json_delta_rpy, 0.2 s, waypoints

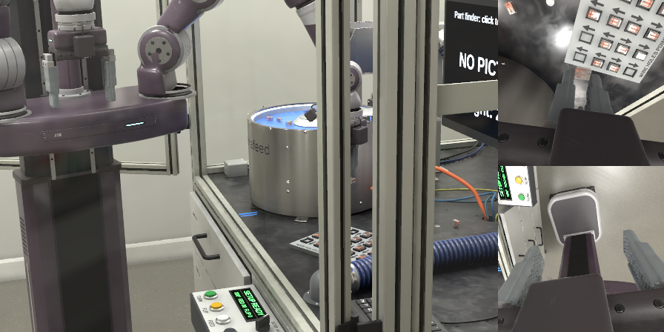R 337 -93 402, 0 0 -100, 0 -100 0, 94. L 307 511 146, -1 0 -100, 36 -93 0, 17. Base. Camera 1789 -535 673, -85 46 -27, 48 88 -4

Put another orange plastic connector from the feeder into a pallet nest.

{"right": {"position": {"x": -0.1, "y": 0.0, "z": 0.0}}, "left": {"position": {"x": 6.4, "y": -1.7, "z": -49.3}, "rotation": {"roll": 0.4, "pitch": -0.1, "yaw": -5.0}, "grip": 0.15}}
